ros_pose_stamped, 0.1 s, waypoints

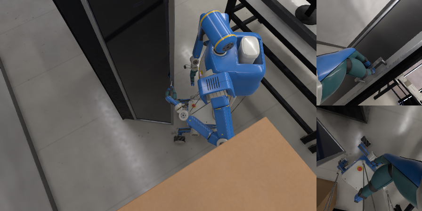R 143 -181 556, -9 91 -40, 1 -40 -92, 96, tips 15 -12 123, 21 106 124, 4 106 125. L 325 89 1003, -4 -100 0, -100 4 0, 0, tips 15 -45 124, 21 -51 125, 6 -48 122. Base. Camera 294 839 2457, 7 -39 -92, -100 -5 -6
right_pose: {position: {x: 0.1435, y: -0.1808, z: 0.5557}, orientation: {x: -0.837, y: -0.026, z: 0.034, w: 0.546}}
right_gripper: {position: 0.0960}
right_thumb: {thumb_x: 0.0150, thumb_y: -0.0120, thumb_z: 0.1231}
right_index: {index_x: 0.0212, index_y: 0.1056, index_z: 0.1242}
right_middle: {middle_x: 0.0041, middle_y: 0.1063, middle_z: 0.1253}
left_pose: {position: {x: 0.3254, y: 0.0894, z: 1.0029}, orientation: {x: 0.492, y: -0.509, z: 0.489, w: 0.510}}
left_gripper: {position: 0.0000}
left_thumb: {thumb_x: 0.0155, thumb_y: -0.0449, thumb_z: 0.1236}
left_index: {index_x: 0.0213, index_y: -0.0513, index_z: 0.1250}
left_middle: {middle_x: 0.0063, middle_y: -0.0477, middle_z: 0.1224}
base: {forward: 0.0000, left: 0.0000, turn_left: 0.000}

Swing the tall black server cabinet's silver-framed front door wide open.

right_pose: {position: {x: 0.1449, y: -0.1810, z: 0.5552}, orientation: {x: -0.836, y: -0.031, z: 0.034, w: 0.547}}
left_pose: {position: {x: 0.3386, y: 0.1272, z: 1.0030}, orientation: {x: 0.509, y: -0.491, z: 0.507, w: 0.492}}
left_thumb: {thumb_x: 0.0205, thumb_y: -0.0808, thumb_z: 0.1026}
left_index: {index_x: 0.0186, index_y: -0.0263, index_z: 0.1112}
left_middle: {middle_x: 0.0053, middle_y: -0.0411, middle_z: 0.1183}
base: {forward: 0.0007, left: 0.0005, turn_left: 0.000}
